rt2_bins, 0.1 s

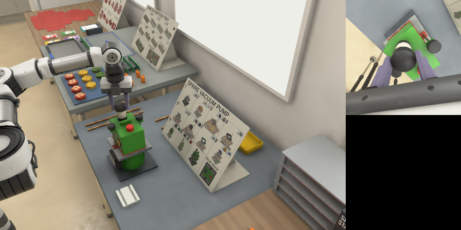R 628 301 277, 0 0 -100, 90 -44 0, 44. Base. Camera 371 -660 953, 36 71 -60, 88 -47 -3

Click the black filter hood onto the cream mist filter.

0 128 128 127 128 128 128 176 128 128 128
